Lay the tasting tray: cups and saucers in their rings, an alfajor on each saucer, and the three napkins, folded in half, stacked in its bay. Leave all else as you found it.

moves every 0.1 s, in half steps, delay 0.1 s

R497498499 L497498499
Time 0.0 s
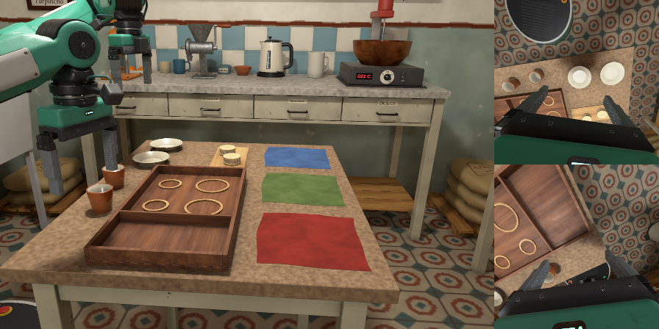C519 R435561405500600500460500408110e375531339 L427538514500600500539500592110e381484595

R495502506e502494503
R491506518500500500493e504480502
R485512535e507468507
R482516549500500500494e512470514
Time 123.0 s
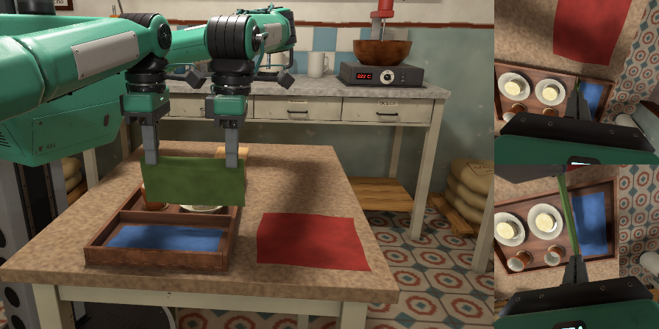C519 R457559421500600500492500400002e422517336 L494559418500600500492500400002e518501508

R467522501 L466520499
R485526503 L484526501
R494522502 L497524502
R497516502 L499516503
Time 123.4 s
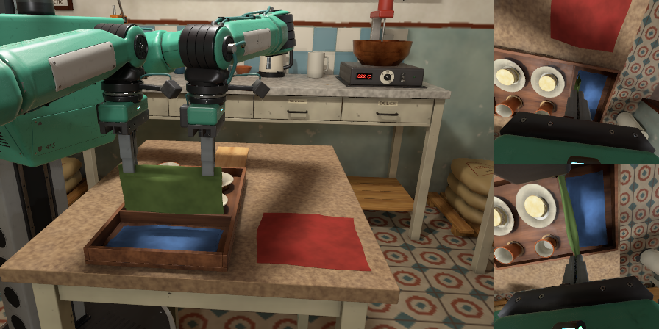C519 R449563420499600500492500400002e419520334 L485564418499600500492500400002e518503504

hold
L498500501
hold
hold
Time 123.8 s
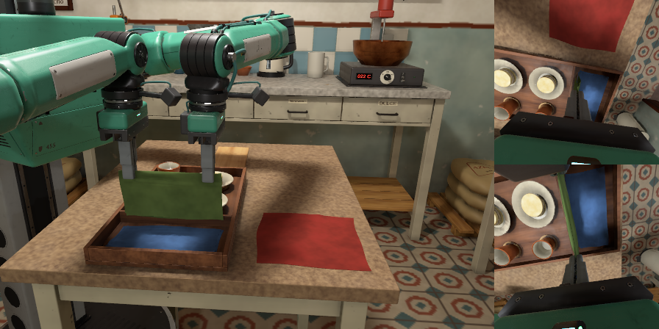C519 R449566420499600500492500400002e419521334 L485566418499600500492500400002e518505504

hold
hold
R499500503 L499498503
R501500504 L501500504
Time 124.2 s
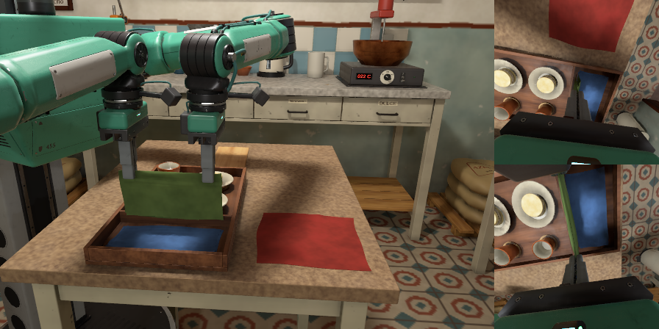C519 R449566420499600500492500400002e419521334 L485566417499600500492500400002e518505504

hold
hold
hold
hold
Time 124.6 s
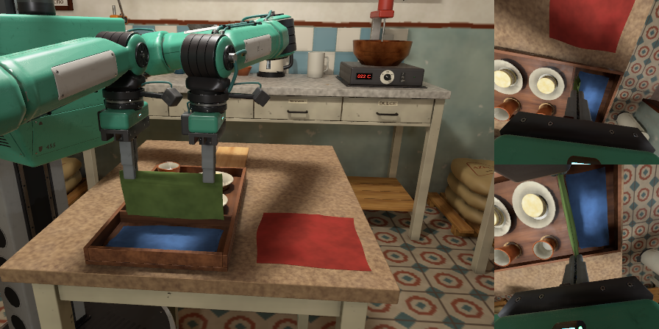C519 R449566421499600500492500400002e419521334 L486566418499600500492500400002e518505505

R498502501504500499500 L498500501504500499500
R499504498507500500500 L498504501509500499500e495492482
R499506496512500499500 L499508498513500498500
R498506497518500498500 L498510497516500499500
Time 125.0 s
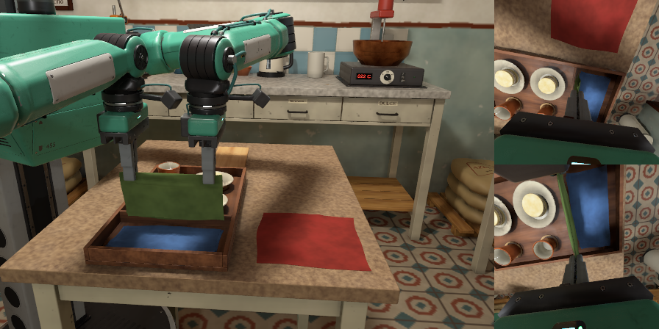C519 R449567420499600504492504400002e418522333 L486567418500600504492504400002e518504503

R498510497520500498500 L498510494519500499500
R499510496520500498500 L498510494520500498500
R498512494522500497500 L498512494522500497500
R497512492522500497500 L497512492522500497500
